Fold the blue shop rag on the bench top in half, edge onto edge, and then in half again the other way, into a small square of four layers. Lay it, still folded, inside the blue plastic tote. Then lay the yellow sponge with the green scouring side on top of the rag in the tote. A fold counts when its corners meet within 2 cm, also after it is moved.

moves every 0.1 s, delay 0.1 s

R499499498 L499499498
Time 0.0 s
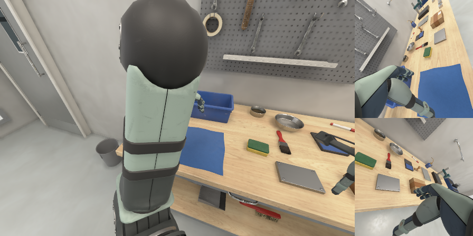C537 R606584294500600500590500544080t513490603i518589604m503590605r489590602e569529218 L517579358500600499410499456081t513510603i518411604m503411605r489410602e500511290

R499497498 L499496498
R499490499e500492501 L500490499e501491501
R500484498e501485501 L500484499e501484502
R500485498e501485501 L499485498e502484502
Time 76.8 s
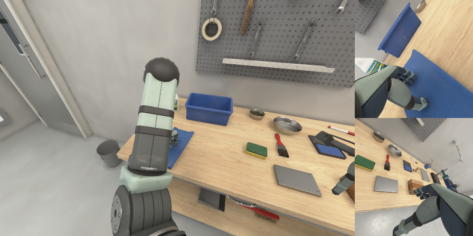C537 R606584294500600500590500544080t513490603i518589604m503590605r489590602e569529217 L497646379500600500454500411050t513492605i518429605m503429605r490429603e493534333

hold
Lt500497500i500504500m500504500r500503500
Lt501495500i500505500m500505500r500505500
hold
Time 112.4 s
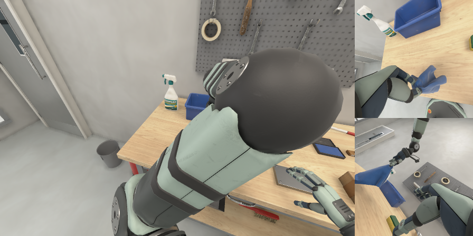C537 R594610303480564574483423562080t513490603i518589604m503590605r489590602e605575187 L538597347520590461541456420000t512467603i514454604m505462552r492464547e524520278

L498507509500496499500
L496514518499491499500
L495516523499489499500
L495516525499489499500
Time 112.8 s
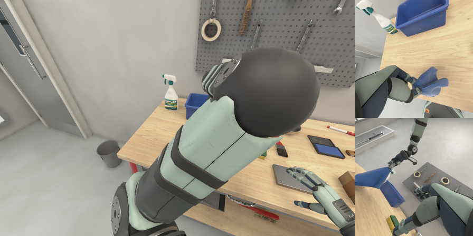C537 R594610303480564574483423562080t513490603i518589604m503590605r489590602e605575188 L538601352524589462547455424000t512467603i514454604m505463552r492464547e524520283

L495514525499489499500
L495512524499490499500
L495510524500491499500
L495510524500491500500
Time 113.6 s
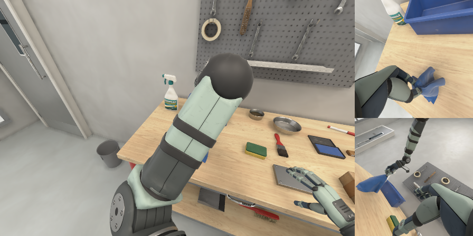C537 R594610303480564574483424562080t513490603i518589604m503590605r489590602e605575187 L534612374534588468566453441000t512467603i514454604m505463552r492464547e523526307

hold
hold
hold
hold
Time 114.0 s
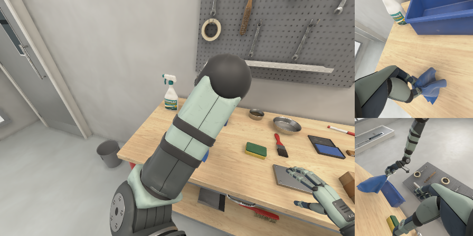C537 R594610303480564574483423562080t513490603i518589604m503590605r489590602e605575187 L534612375535588469566453441000t512467603i514454604m505463552r492464547e523527309

hold
hold
hold
hold
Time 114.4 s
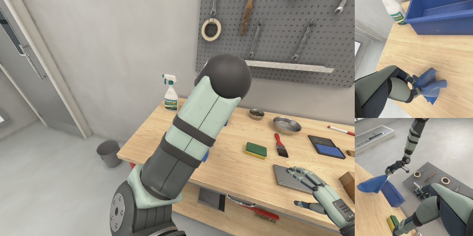C537 R594610303480564574483424562080t513490603i518589604m503590605r489590602e605575187 L534612375535588469566453441000t512467603i514454604m505463552r492464547e523527308

hold
hold
hold
hold
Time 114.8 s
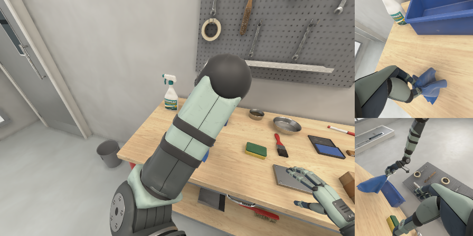C537 R594610303480564574483424562080t513490603i518589604m503590605r489590602e605575187 L534612375535588469566453441000t512467603i514454604m505463552r492464547e523527308

hold
hold
hold
hold
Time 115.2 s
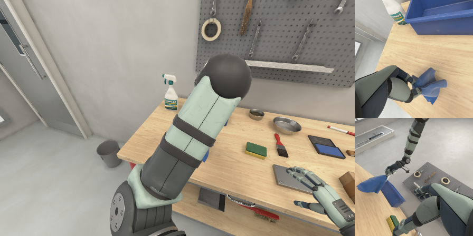C537 R594610303480564574483423562080t513490603i518589604m503590605r489590602e605575187 L534612375535588469566453441000t512467603i514454604m505463552r492464547e523527308

L498505506500501499500
L497511514
L497513518499501499500
L497514518499502499500
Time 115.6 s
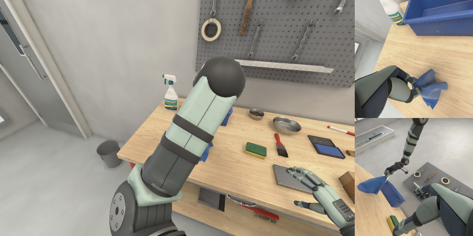C537 R594610303480564574483423562080t513490603i518589604m503590605r489590602e605575187 L534615379535588468565452441000t512467603i514454604m505463552r492464547e522529312

L497514516499504499500
L497514515499506499500
L497515514499507498500
L497514513499506498500
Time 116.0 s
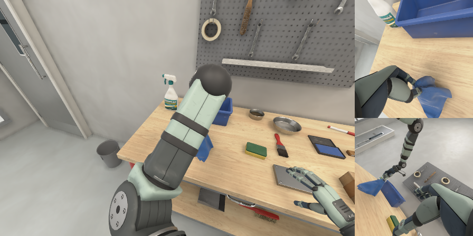C537 R594610303480564574483424562080t513490603i518589604m503590605r489590602e605575187 L533622386534587464560450437000t512467603i514454604m505463552r492464547e520534321

L498508508
L499502502500501500500
hold
hold
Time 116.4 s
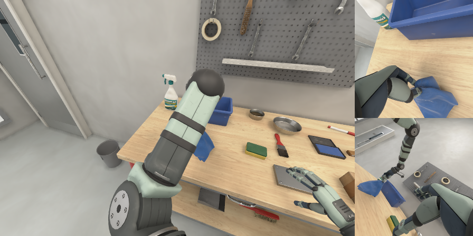C537 R594610303480564574483424562080t513490603i518589604m503590605r489590602e605575187 L532626389534586461556449435000t512467603i514454604m505463552r492464547e519538326

hold
hold
L501490489501499500500
L502480479501498501500e509486478
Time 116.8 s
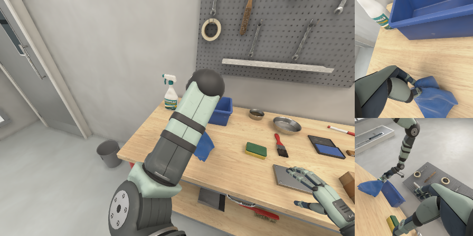C537 R594610303480564574483424562080t513490603i518589604m503590605r489590602e605575187 L532625389534586461557449435000t512467603i514454604m505462552r492464547e519538326

L501473476502498502500
L499473476
L495471479500502500500
L490470482498505499500
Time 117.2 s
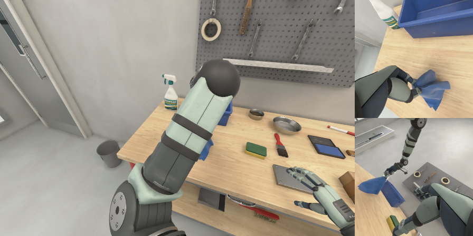C537 R594610303480564574483423562080t513490603i518589604m503590605r489590602e605575187 L532614380533587464559451435000t512467603i514454604m505463552r492464547e522531316

L485469484498508498500
L481471484497509498500
L474477484496509498500
L466485484495508498500
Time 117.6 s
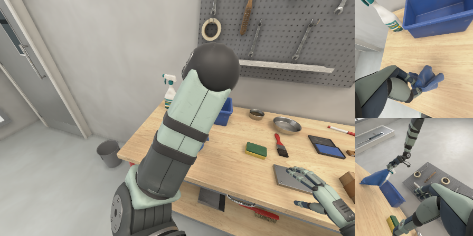C537 R594610303480564574483423562080t513490603i518589604m503590605r489590602e605575187 L526601372531585457549447431000t512467603i514454604m505463552r492464547e517523308

L461492486495507498500
L460498488495507498500
L459500488495507497500
L459500487495507497500e489499506
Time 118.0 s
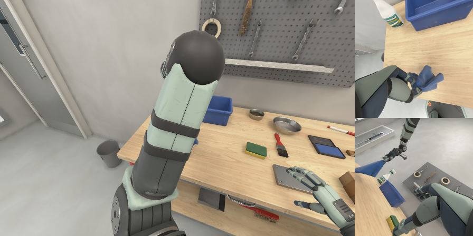C537 R594610303480564574483423562080t513490603i518589604m503590605r489590602e605575187 L509599366529580448539440430000t513467603i514454604m505463552r492464547e510519307

L459500486495507498500
L460501485495507499500
L462502483496506498500
L463504480496505498500
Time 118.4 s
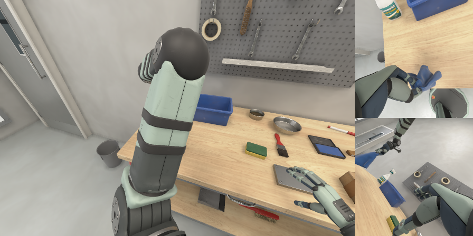C537 R594610303480564574483424562080t513490603i518589604m503590605r489590602e605575187 L492599360526575439530434431000t513467603i514454604m505463552r492464547e504518309

L466505476497504499500
L470506475498503500500
L473507473499502500500
L475509471499501500500
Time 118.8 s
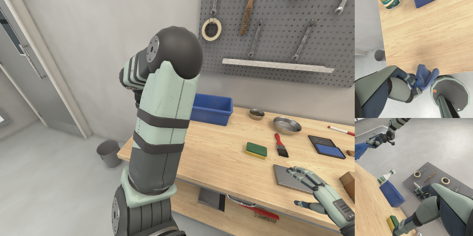C537 R594610303480564574483424562080t513490603i518589604m503590605r489590602e605575187 L478601350524572435525431432000t513467603i514454604m505463552r492464547e502518310

L477512472498501500500
L479515473498502500500e506506509
L484518475
L490520477
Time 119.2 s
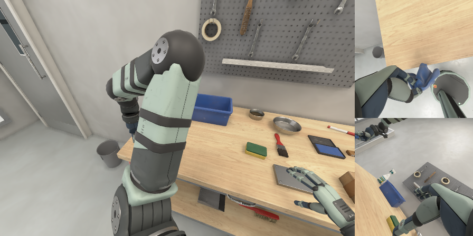C537 R594610303480564574483424562080t513490603i518589604m503590605r489590602e605575187 L468607338523571433523429433000t513467603i514454604m505463552r492464547e503519312

L492522478
L494522480
L496514488
hold
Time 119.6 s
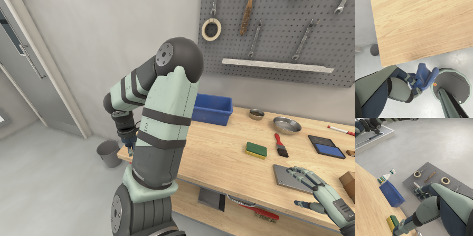C537 R594610303480564574483424562080t513490603i518589604m503590605r489590602e605575187 L466616331523571433523429433000t513467603i514454604m505463552r492464547e504522317

hold
hold
hold
hold
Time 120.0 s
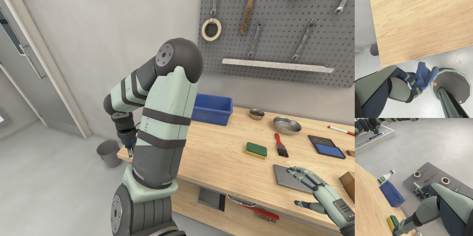C537 R594610303480564574483424562080t513490603i518589604m503590605r489590602e605575187 L465617330523571433523429433000t513467603i514454604m505463552r492464547e504522317

L499500499
hold
hold
hold
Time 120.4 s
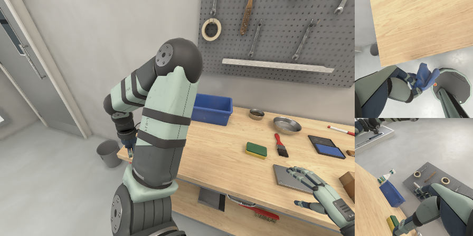C537 R594610303480564574483424562080t513490603i518589604m503590605r489590602e605575187 L465617330523571433523429433000t513467603i514454604m505463552r492464547e504522317

hold
hold
hold
hold
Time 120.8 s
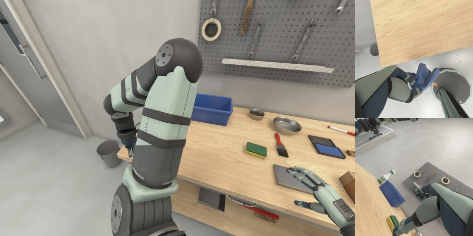C537 R594610303480564574483424562080t513490603i518589604m503590605r489590602e605575187 L465617330523571433523429433000t513467603i514454604m505463552r492464547e504522317

hold
hold
hold
hold
